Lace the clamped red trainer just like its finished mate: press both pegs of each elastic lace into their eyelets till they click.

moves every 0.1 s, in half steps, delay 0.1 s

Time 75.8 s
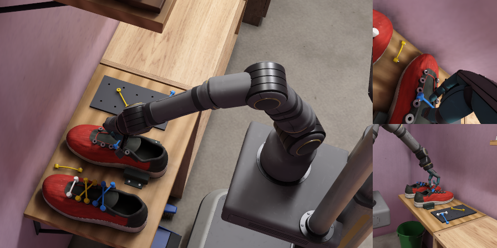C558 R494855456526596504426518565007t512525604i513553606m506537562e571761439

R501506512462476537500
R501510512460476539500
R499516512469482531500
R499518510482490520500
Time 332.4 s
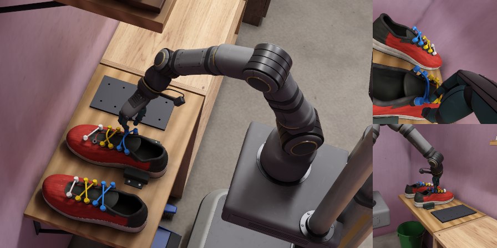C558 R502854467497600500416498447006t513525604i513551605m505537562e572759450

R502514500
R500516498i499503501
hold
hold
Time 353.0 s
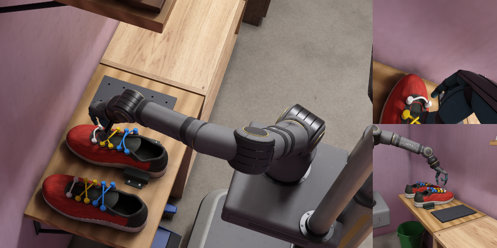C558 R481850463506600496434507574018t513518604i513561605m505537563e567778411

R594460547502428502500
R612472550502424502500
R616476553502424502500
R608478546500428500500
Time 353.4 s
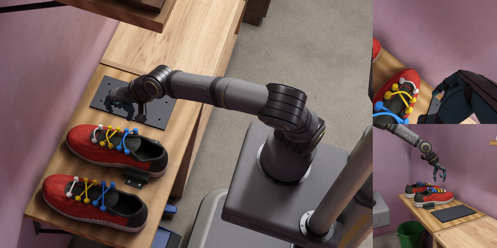C558 R495841469505600499409505541025t513513604i513566605m505537563e581758430

R596482543500436500500
R579486535500448500500
R560488530500460500500
R537490517500476500500
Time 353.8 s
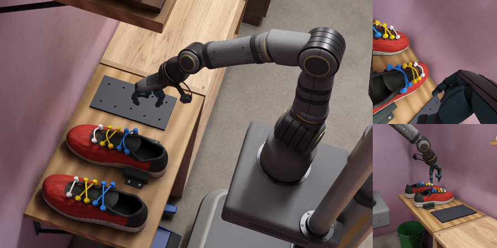C558 R512838475504600502400504504025t513513604i513566605m505537563e603751459

R517494510
hold
hold
hold
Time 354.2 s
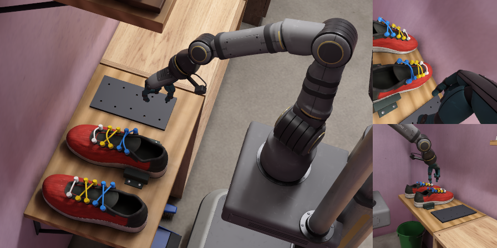C558 R517837478503600502400503493025t513513604i513566605m505537563e609753465

hold
hold
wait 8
R500500500500498500500
hold
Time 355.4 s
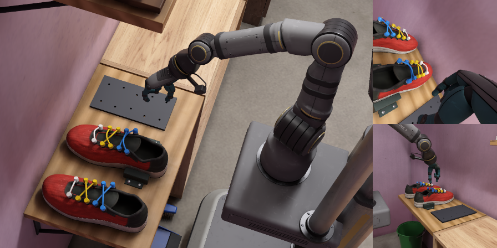C558 R517837478503600502400503493025t513513604i513566605m505537563e609753465

done
